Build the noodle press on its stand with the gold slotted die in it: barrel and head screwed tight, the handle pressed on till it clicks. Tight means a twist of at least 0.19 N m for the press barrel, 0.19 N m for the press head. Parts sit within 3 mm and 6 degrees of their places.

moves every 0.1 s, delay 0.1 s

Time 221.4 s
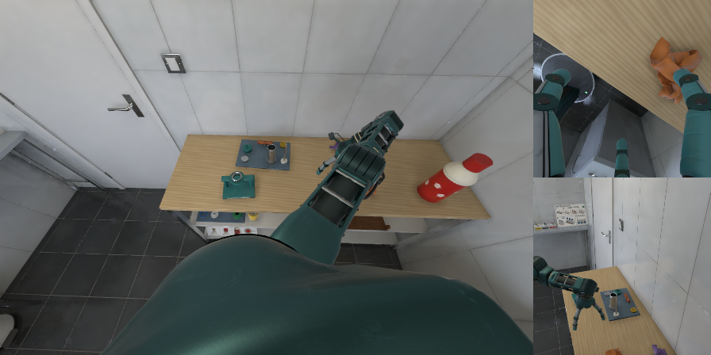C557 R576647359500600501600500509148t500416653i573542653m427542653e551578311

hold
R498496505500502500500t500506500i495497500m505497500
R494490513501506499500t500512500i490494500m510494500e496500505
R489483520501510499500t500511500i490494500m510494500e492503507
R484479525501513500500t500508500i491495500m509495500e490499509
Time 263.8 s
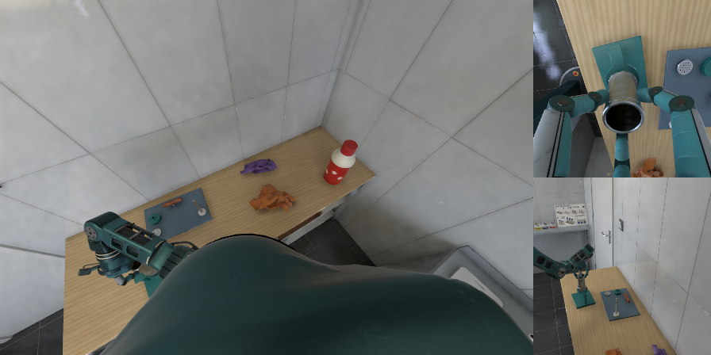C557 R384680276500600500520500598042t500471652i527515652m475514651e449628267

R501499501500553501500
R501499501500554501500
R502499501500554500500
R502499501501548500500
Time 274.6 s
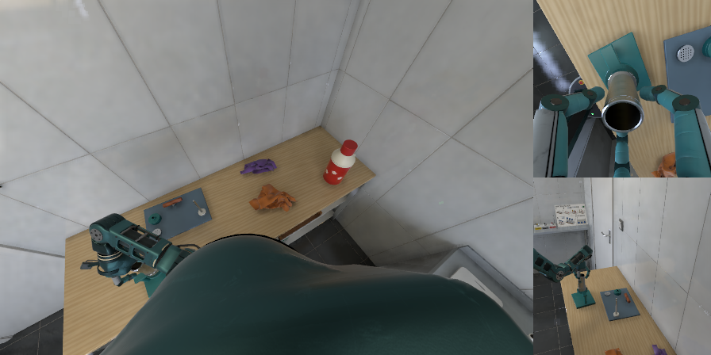C557 R384680276499600501525500597056t500464652i532518652m469518652e451630266

R500500500500482500500t500499500
R500500500
R501500500500500499500
hold
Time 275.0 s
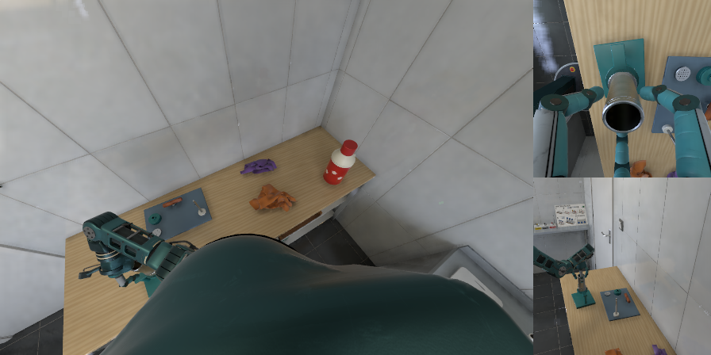C557 R384680276499600500503500600057t500463652i532518652m468518652e446626268

R500500500500500500500
Rt500502500i498499500m502499500
R500500500500497500500t500504500i496498500m503498500
R500500500500495500500t500504500
R500499500500495500500t500504500i496498500m503498500
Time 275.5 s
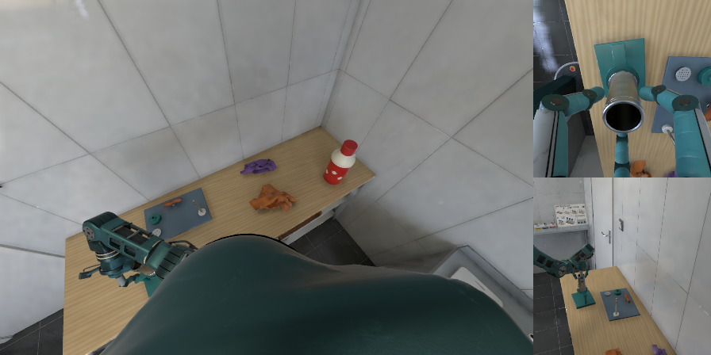C557 R384681276500600500501500600053t500464652i530518652m470517652e446625268

Rt500504500i501500500m503498500
R500500500500501500500t500504500m503498500
R500500500500504500500t500501500i499500499m501500500
R500500500500510500500t500508497i487493496m510494496
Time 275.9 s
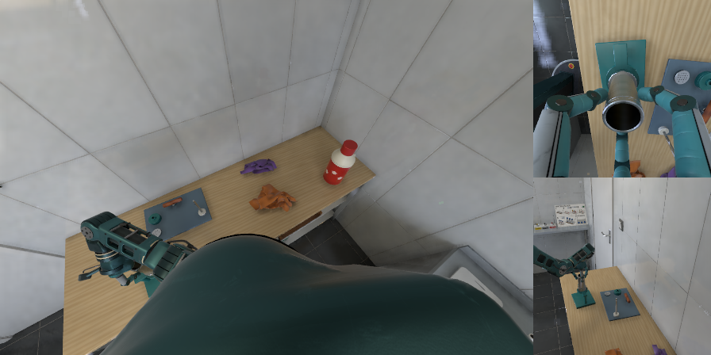C557 R384680276500600500497500600047t500469652i530517653m473516652e445625268

R500500500500518500500t500517493i477486490m521488490
R500500501500533500500t500523490i470483485m528484485
R501500501500547500500
R501500500501553500500i472484486
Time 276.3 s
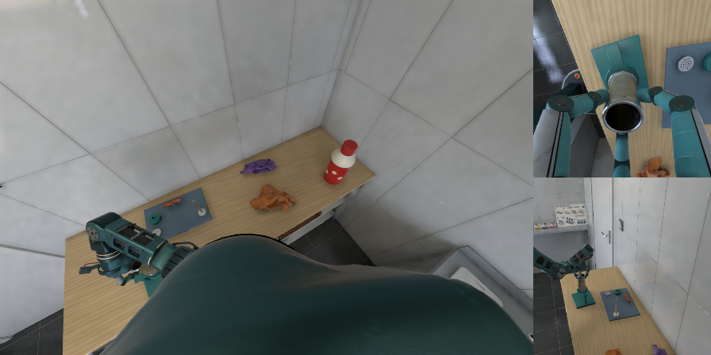C557 R384681276500600500527500596042t500471652i527515652m475514651e450628267

R501500500501553500500
R501500501500554501500
R501500501500553501500
R501500501501544500500
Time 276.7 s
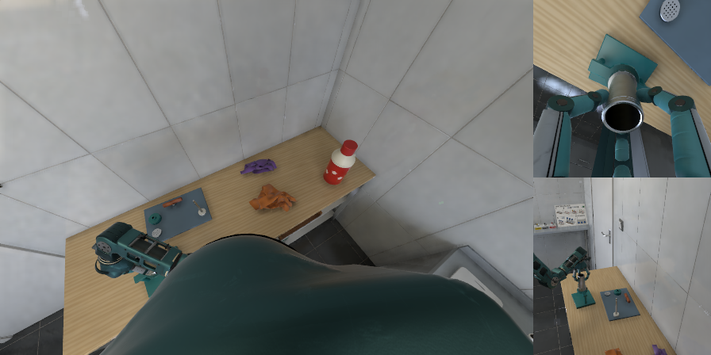C557 R384681276500600500588500547042t500471652i526515652m475514651e460636261

R501500501501533500500
R502500501501518500500
hold
hold
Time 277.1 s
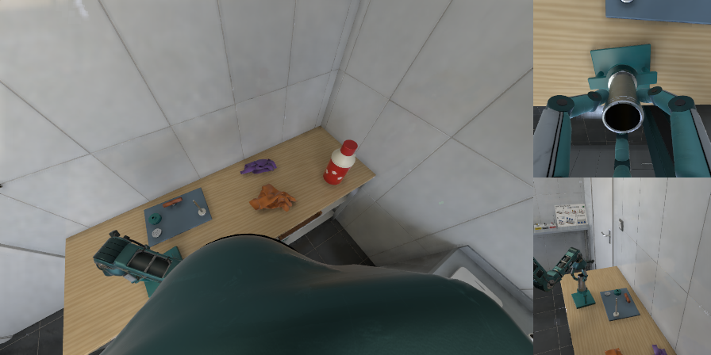C557 R384681276500600500600500499042t500471652i526515652m475514651e464638257

R502500501500503500500t500517493i479488490m520488490
R502500501500505500500t500506498i492496497m507496497
R502500501500505499500t500499500i501500500m499500500
R502500501500502499500t500499500
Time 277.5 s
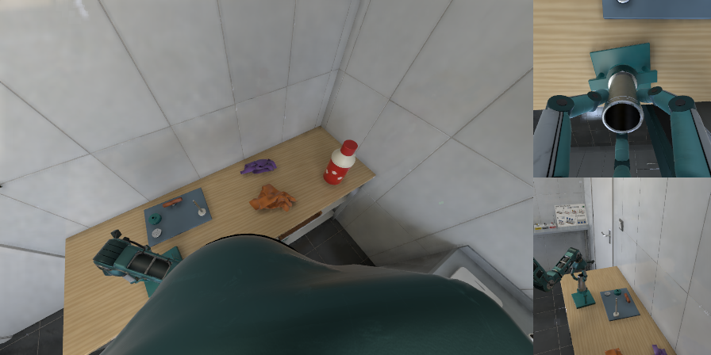C557 R384681276499600500600501494043t500470652i527515652m475515651e464638257

R502500501500492499500t500499500i501501500m499501500
R501500500501479499500t500499500i502501500m499501500
R501500500500464500500t500497500i503502500m497502500
R501500500500452500500t500497499
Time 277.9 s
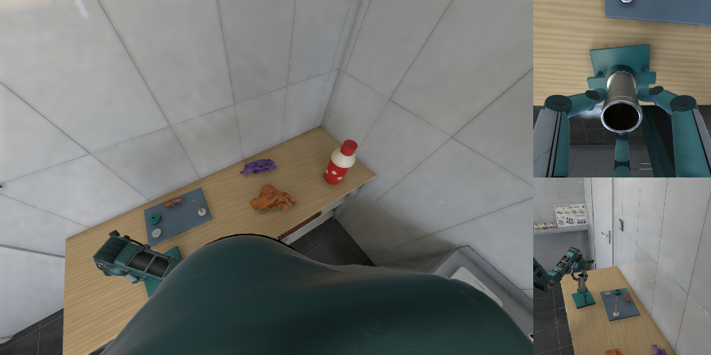C557 R384681276500600501600500506048t500467652i529516652m473516652e463638258

R500500501500447500500
R499500501499447500500
R499500501499446500500t500499500m498501500
R499499500500448500500t500499501i501501500
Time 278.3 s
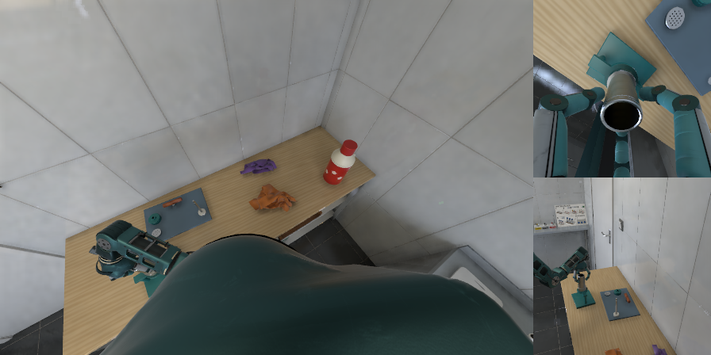C557 R384681276500600501568499574054t500464651i531518652m470517652e456634264

R499499500500456500500m498501501
R500499500499467500500
R500500500499482499500
R500500500500494499500
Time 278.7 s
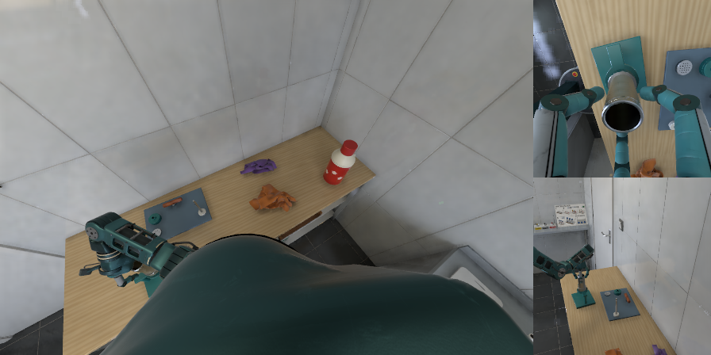C557 R384681276499600500508500600057t500463652i532518652m468518652e447626268

hold
hold
R500500500500498500500t500502500i498499500m503499500
R500500500500495500500t500504500i496498500m504497500
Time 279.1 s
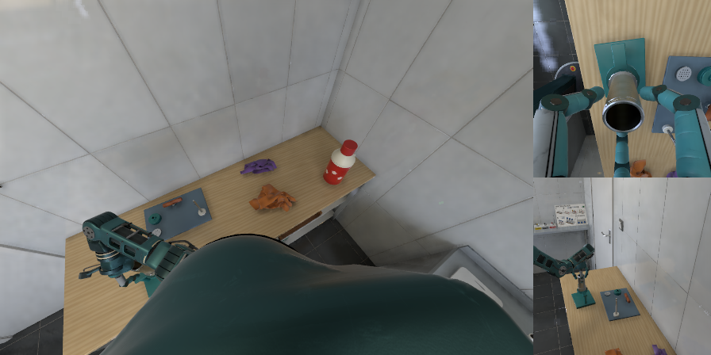C557 R384681276500600500502500600057t500463652i532518652m468519653e446625268

R500500500500495500500t500504500m504497500
Rt500504500i497498500m504497500
R500500500500501500500t500504500i496498500m504498500
R501500500500504500500t500502500i500500501m501500500
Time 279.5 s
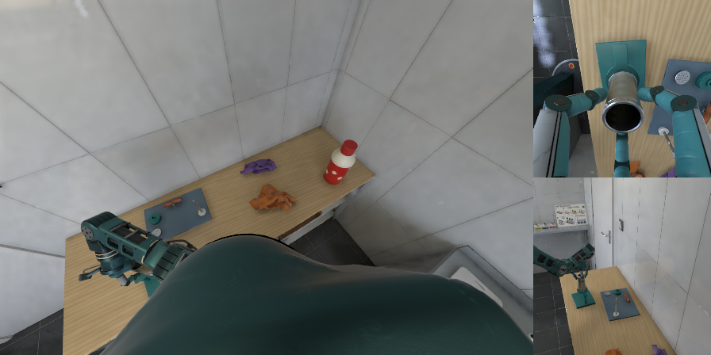C557 R384681276500600500496500600048t500468652i529517652m473516653e445624268

R501500500500510500500t500508498i489494497m511494496
R500500500500518500500t500516494i478487490m522487490
R500500500501533500500t500522490i470483483m529484484
R500500500501547500500
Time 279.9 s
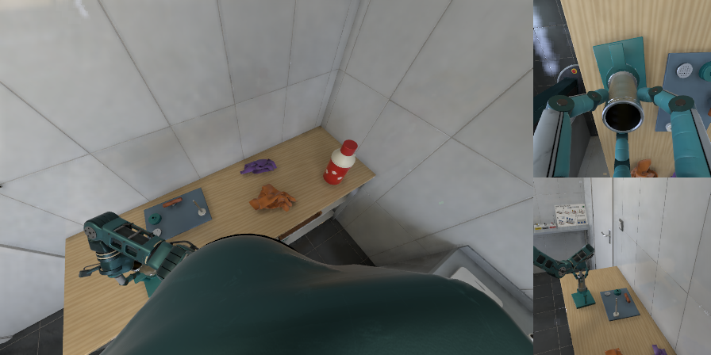C557 R384681276500600500512500599043t500470652i527516652m475514652e447626268

R501499500500553501500i472484485
R501499500500554501500
R501500501500554500500
R501499501501552500500
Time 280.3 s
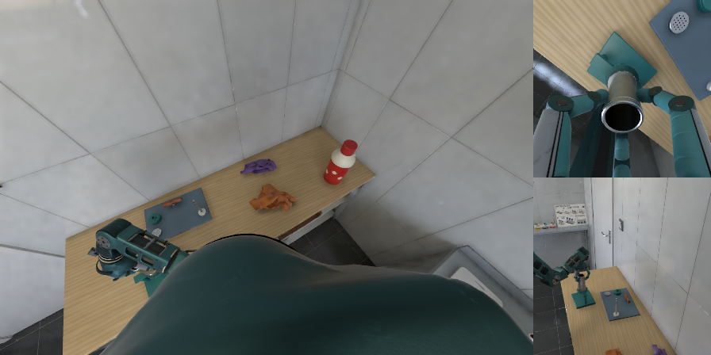C557 R384681276500600500577500564042t500471652i527515652m476514652e458635263

R501499501501543500500
R501499501501533501500
R501499501501518501500
hold
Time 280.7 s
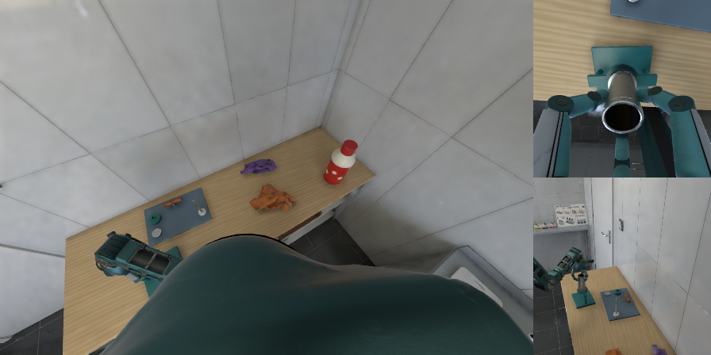C557 R384681276500600500600500503042t500471652i527515652m476514652e464638258

hold
R501499501500503499500t500516494i479487490m521488490
R502499501500506499500t500506498i492496497m507496497
R502499501501505500500t500499500i501500500m499500500
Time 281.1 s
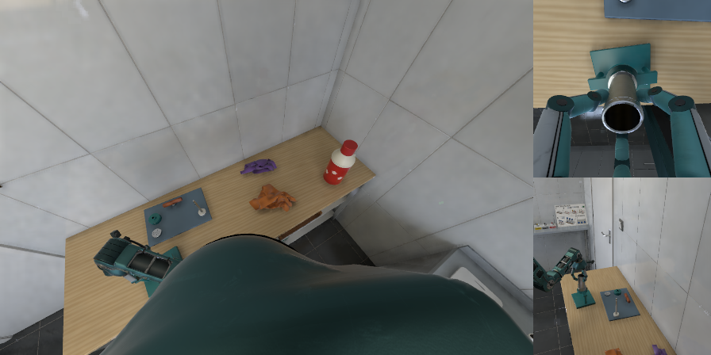C557 R384681276500600500600500496042t500471652i527515652m476514652e464638257

Rt500499500
R502500501500492499500t500499500i501501500m499500500
R501500500500480499500t500499500i502501500m499501500
R501500500500464500500t500496500i504502500m495503500
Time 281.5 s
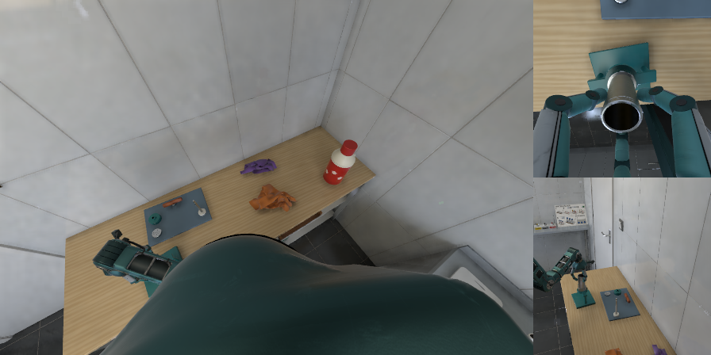C557 R384681276500600501600500497047t500467652i528516652m473515652e463638257

R501500500500452500500t500495500m494503500
R500500500499447500500
R499500500499446500500t500499500m498501500
R499500501500446500500
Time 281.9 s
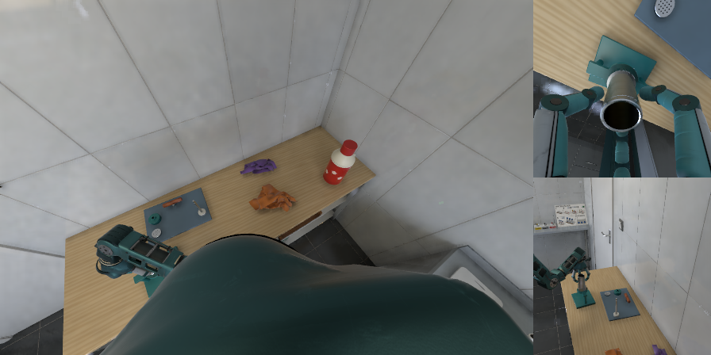C557 R384681276500600501581499558057t500462652i531518652m468518652e459635262

R499500501500448500500
R499499500499456500500
R500499500499467499500
R500499500500482499500
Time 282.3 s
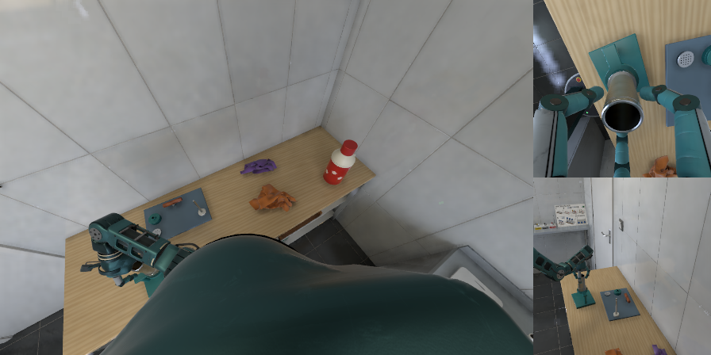C557 R384681276499600500519500598058t500462652i532518652m468519652e449628267

hold
R500500500500500500500
hold
R500500500500500500500t500502500i498499500m502499500
R500500500500497500500t500505500i496498500m504498500
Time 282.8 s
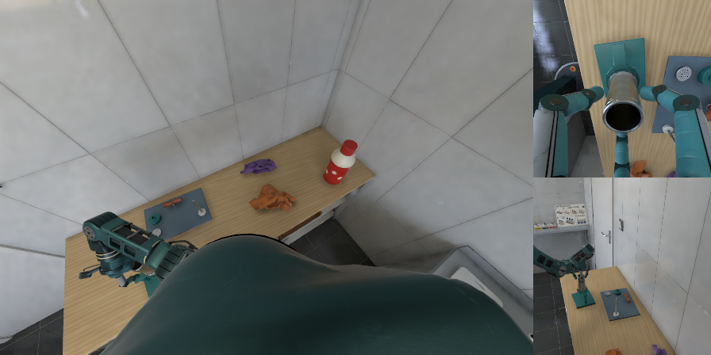C557 R384681276500600500503500600058t500462652i532518652m468519652e446625268

R500500500500495500500m504498500
R500500500500495500500t500505500i497498500m504498500
Rt500505500i499500500m504498500
R501500500500501500500t500502500m501499500
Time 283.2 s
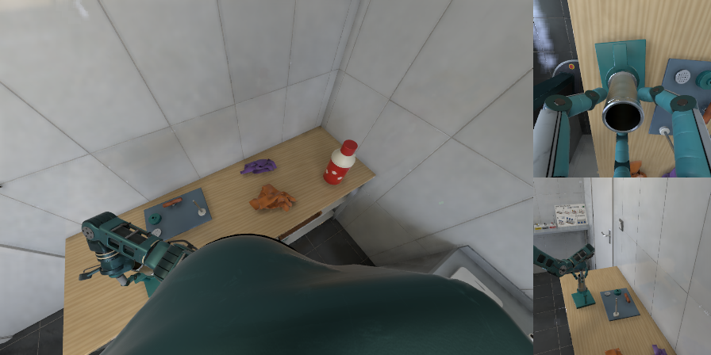C557 R384681276500600500497500600049t500468652i529517652m472516652e445624268

R501500500500504500500t500508497i489494496m510494496
R500500500500510500500t500516493i477487490m521488490
R500500500500518500500t500522490i470483484m528484485
R501499501500533500500
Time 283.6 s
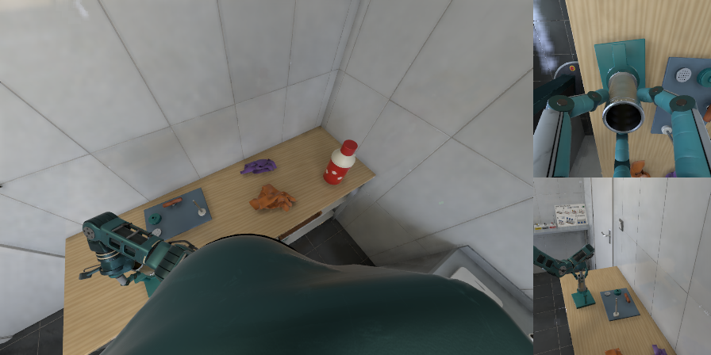C557 R384681276500600500504500600043t500471652i527516652m475515652e446625268

R501499501501547500500i472484485
R501499501501553500500
R501499501500554501500
R502500501500555501500
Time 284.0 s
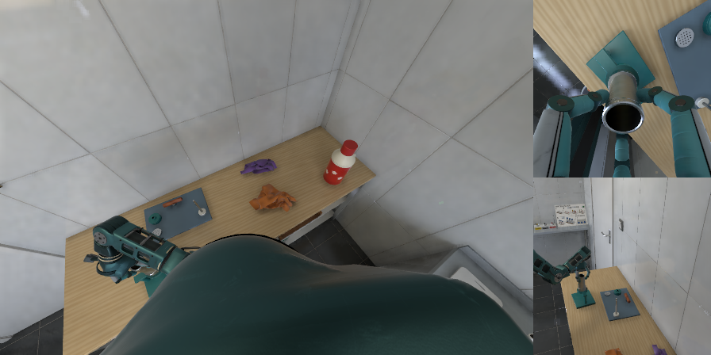C557 R384681276501600501562499579042t500471651i527515651m475514651e455633265

R502500501500553500500
R502499501501544500500
R502499500501533500500
R502499500501518500500
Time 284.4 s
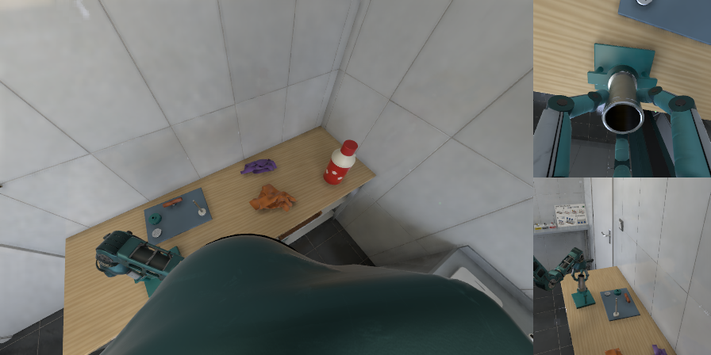C557 R384681276500600500599500514042t500471651i527515651m475514651e463638258

R502499500501506500500
hold
hold
R502499501500503500500t500511496i485492494m514492494
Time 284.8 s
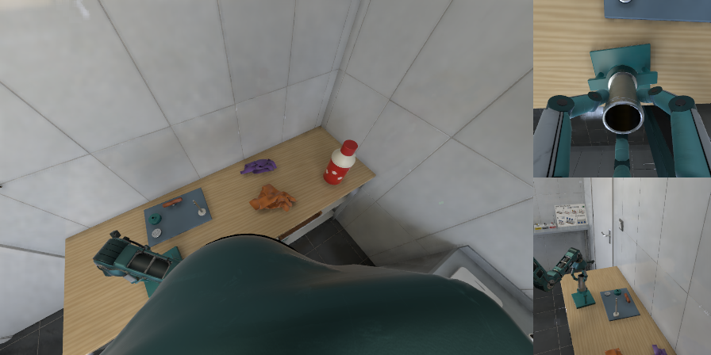C557 R384681275500600500600500498042t500471651i527515651m475514651e464638257

R502499501500505500500t500499500i499500500m501500500
R503499500500505499500i501500500m499500500
R502500500500502499500t500499500i501501500m499500500
R501500501501492500500t500499500i501501500m499501500
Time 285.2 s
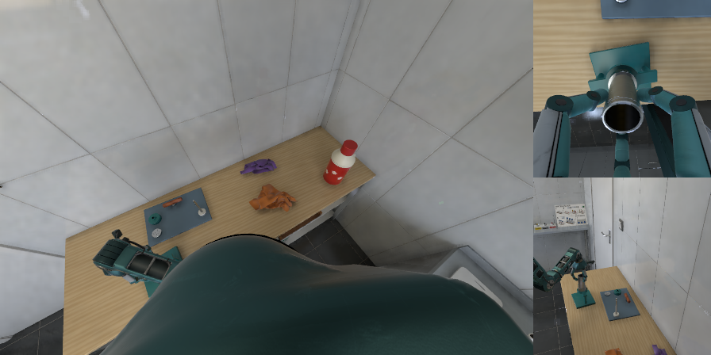C557 R384681276500600500600500492046t500468652i528516652m474515652e464638257

R501500501501480500500i502501500m498501500
R501500500500465500500t500498500i503502500m497502500
R501500500500452500500t500498499i502501500
R500500501500446500500
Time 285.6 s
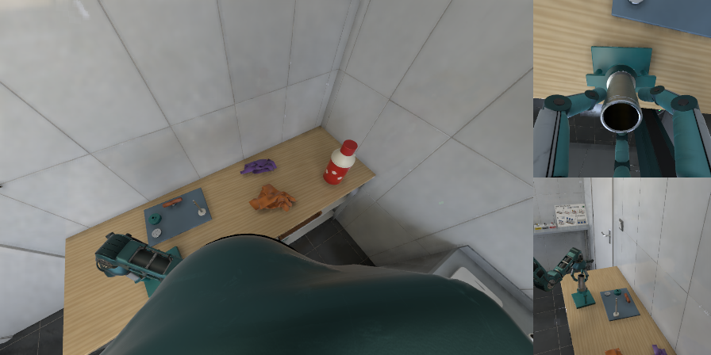C557 R384681276500600501598500521051t500466652i530517652m472516652e462638259

R499500501499446500500
R499499500499446499500m499501500
R499499500500448500500t500499501i501500500m498501500
R499499500500457500500t500498501
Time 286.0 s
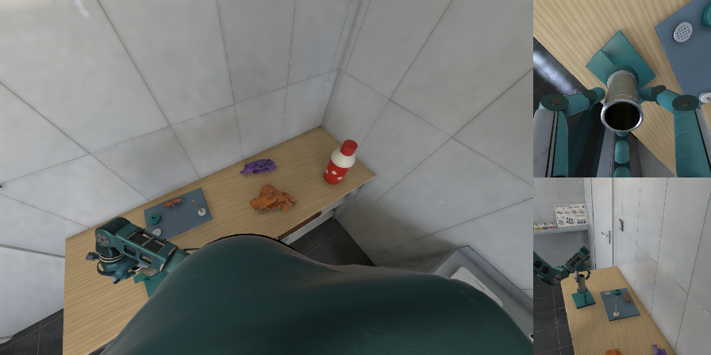C557 R384681276500600501551499586054t500465651i531518652m470517652e454632265

R500500500499468500500i501501500
R500500500499482500500
hold
hold
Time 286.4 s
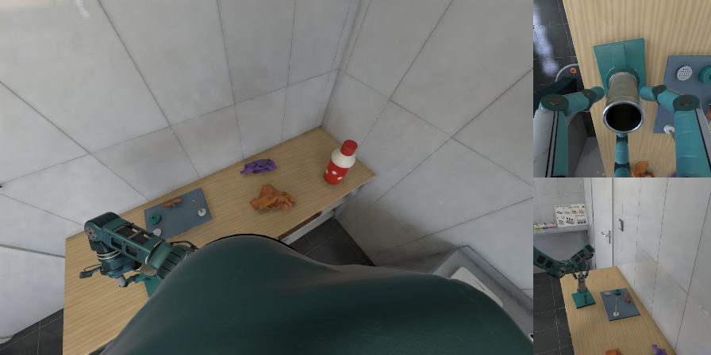C557 R384681276499600500503500600057t500463652i532518652m468518652e446626268

R500499500501497499500t500502500i498499500m502499500
R500499500501495500500t500504500i497498500m503498500
R500500500500496500500t500504500
R500501501500497500500t500504500i497498500m503498500
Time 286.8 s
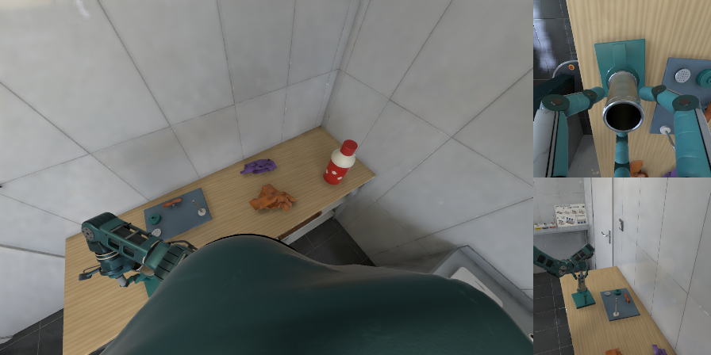C557 R384681275499600501499499600053t500465652i530518652m470517652e445625268

R500500501500500500500t500504500i497498500m503498500
R501500500500505500500t500504500i497498500m503498500
R501500500500511500500t500500501i500500501m500500501
R500500500500518500500t500508497i489493496m510494496
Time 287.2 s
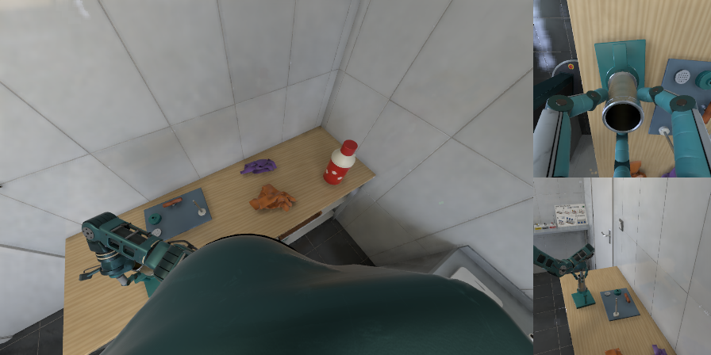C557 R384681276500600500499500600046t500469652i528516652m473516652e446625268

R500500500500533500500t500517493i477487489m521488490
R501500501500547500500t500523489i470483483m528484484
R501499501500553500500i472484485
R501499500500554500500
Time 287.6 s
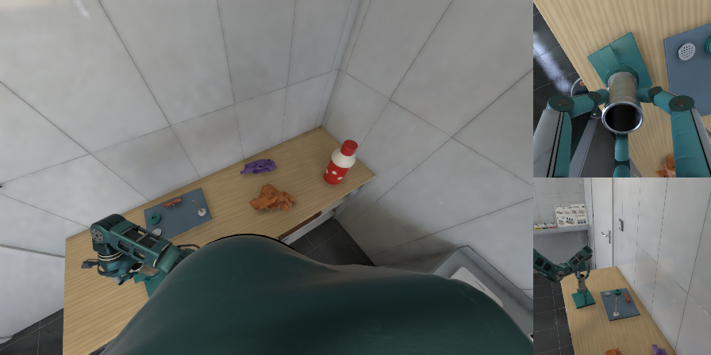C557 R384681276500600500545499589042t500471652i526515651m475515651e453631266

R502499500501554501500m527485486
R502499500501553501500t500521491
R502499500500548500500
R502499500500539500500
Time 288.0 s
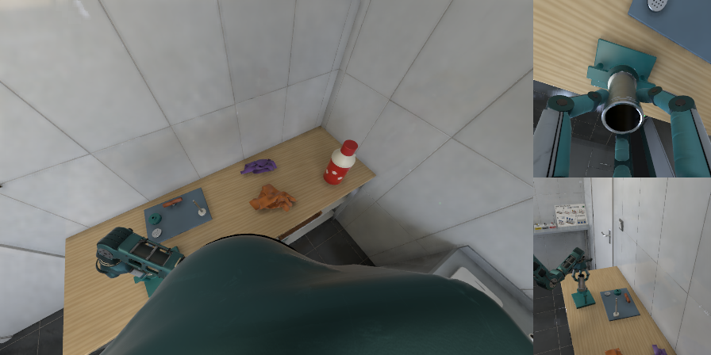C557 R384681276501600500596499529042t500471652i526515651m475514651e462637259

R501499501501524501500
hold
R501499501
hold
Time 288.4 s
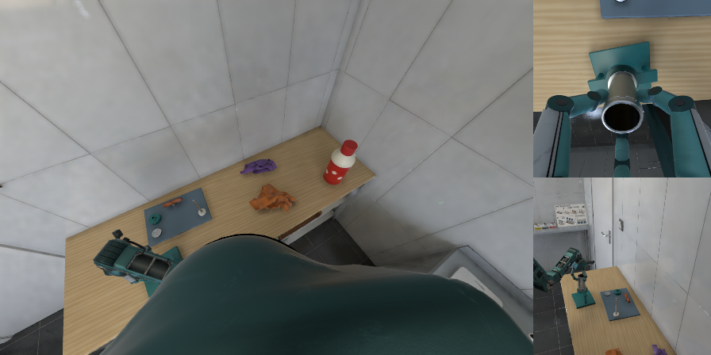C557 R384681276500600500600500492042t500470652i526515651m476514651e464638257

Rt500518493i479488490m519489491
R501498501t500506498i493496498m507496498
Rt500499500i501500500m499500500
R501497501t500499500
R501495501t500499500i501501500m499501500
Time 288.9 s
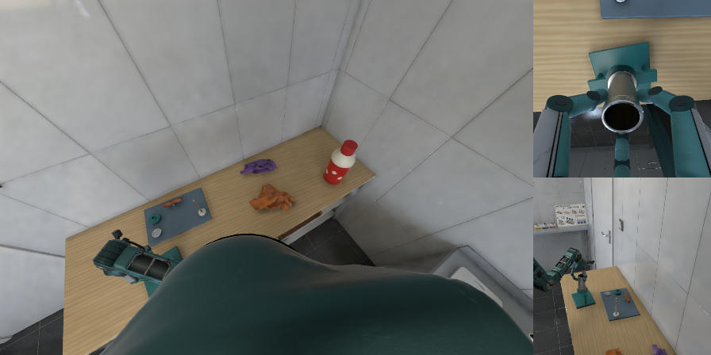C557 R384681276500600500600500492045t500469652i527516652m475515652e464638257

R501488500t500499500i502501500m499501500
R501480501t500495500i505503500m495503500
R504472508500500501500t500492500i506503501m492505500
R509469519501500503500
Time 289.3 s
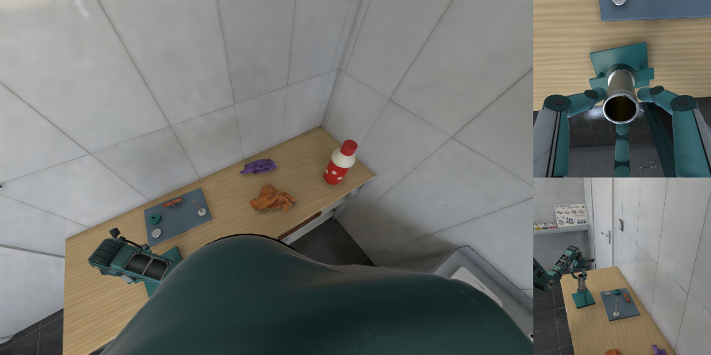C557 R384676276500600500600500491051t500465652i529517652m472516652e463638257

R515476532503501506500t500497500i503502500m496502500
R521486543504502509500i502501500
R523494549505503511500t500501500
R523498549507503510500
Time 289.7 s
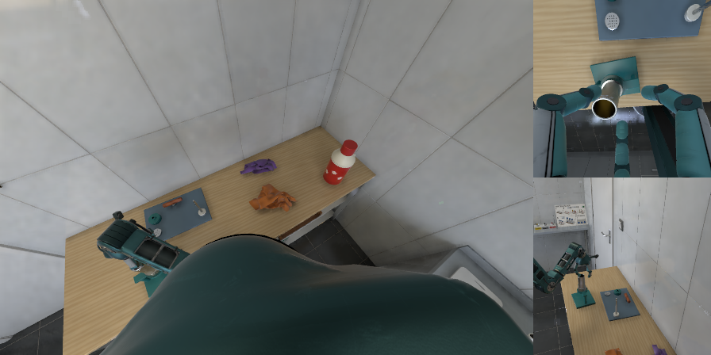C557 R390666289490599504599510490064t500459652i534520652m465520652e467639261

R523501548507503507500
R522503548506503504500
R521505549505503501500
R521507549504502500500
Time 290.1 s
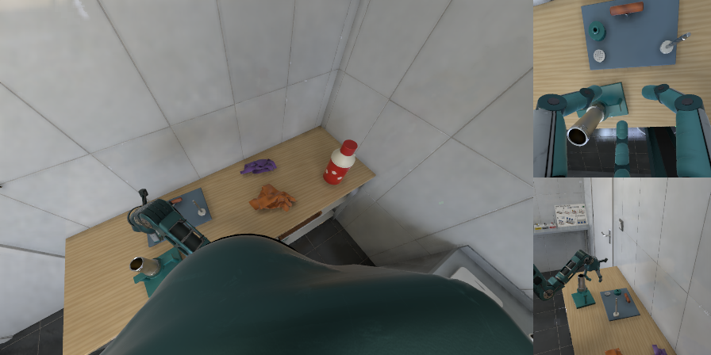C557 R400665311479597514597523487063t500460652i535520652m465520652e476641264

R521510549505502500500
R521513547506502501500
R520517543506502501500
R518520538505502501500
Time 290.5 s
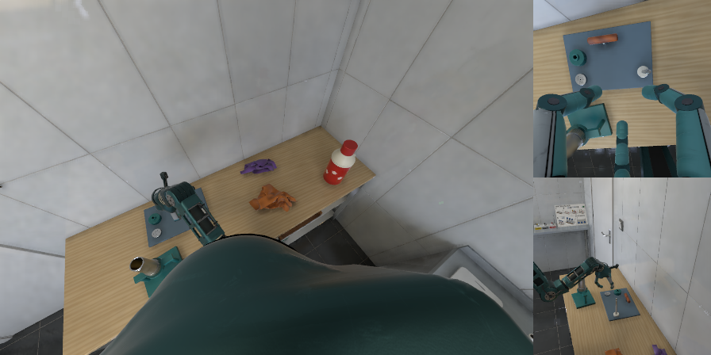C557 R409670332479595521596524486063t500460652i535520652m465520652e478641270

R513521527503501501500
R507519515
R502511506
R500503501501500500500
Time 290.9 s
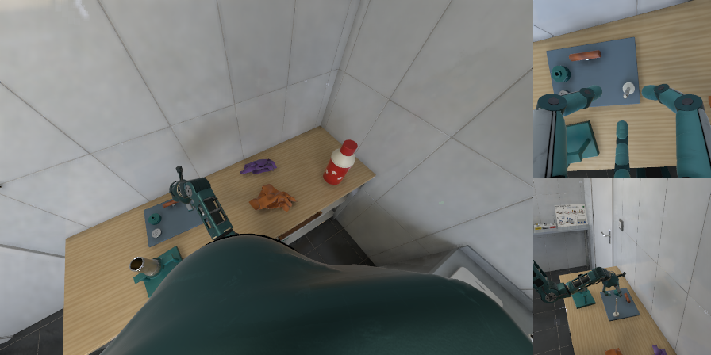C557 R415679345478594526596526486063t500460652i535520652m465520652e480640273

hold
hold
R499508499t500503500i498499500m502499500
R499516498500499500500t500508500i493496500m507496500
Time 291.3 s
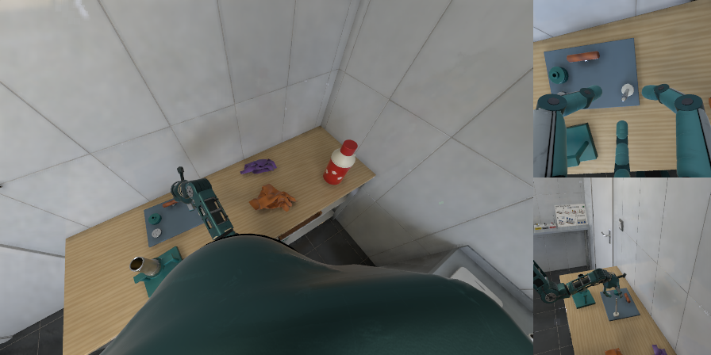C557 R415679345478594527596526486063t500460652i535520652m465520652e480640273

R499519498t500512500i490494500m510494500
R500519499t500510500i490494500m510494500
R500519500t500508497i489494496m510494497
R500517500t500502500i499499500m501500500
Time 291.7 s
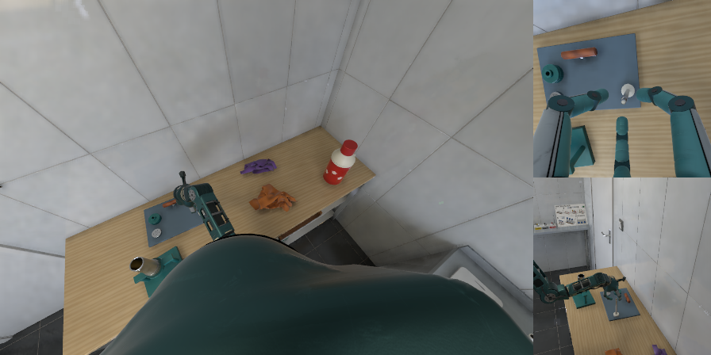C557 R415687345478594526596526487042t500471653i526515653m474515652e481640272

R500515500t500503499i497498499m503498499
R500514500t500513495i484491493m516491493
R500508500t500499501i501500501m499500501
Rt500503500i495497499m505497499
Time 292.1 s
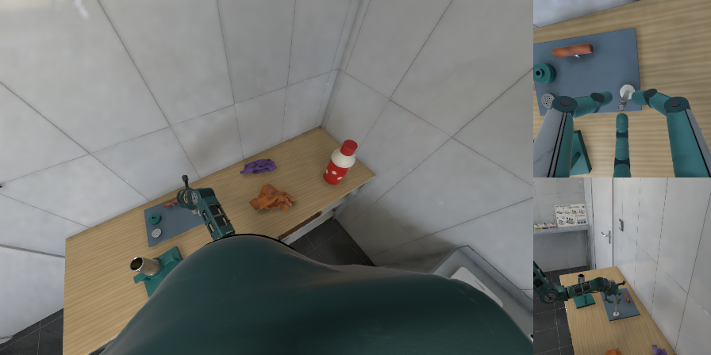C557 R415694345478594526596526487025t500478650i517510650m482510650e480640272

Rt500492503i509505504m491505504
hold
Rt500500501i502501502m498501502
Rt500503501i498499501m502499501
